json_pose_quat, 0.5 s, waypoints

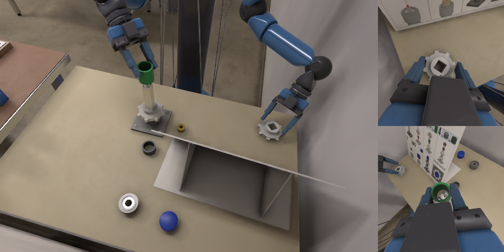R 412 -136 256, 58 50 -64, 65 -76 0, 44. L 421 305 49, 45 -40 -80, -67 -74 0, 77. Base. Camera 886 -16 689, -56 2 -83, -5 100 6
{"right": {"position": [0.412, -0.136, 0.256], "rotation": [0.149, -0.850, -0.315, -0.395], "gripper": 0.044}, "left": {"position": [0.421, 0.305, 0.049], "rotation": [0.113, 0.886, -0.339, 0.295], "gripper": 0.077}, "base": [0.000, 0.000, 0.000]}

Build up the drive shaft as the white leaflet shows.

{"right": {"position": [0.412, -0.136, 0.209], "rotation": [0.148, -0.850, -0.315, -0.395], "gripper": 0.034}, "left": {"position": [0.424, 0.302, 0.039], "rotation": [0.114, 0.886, -0.340, 0.294], "gripper": 0.012}}
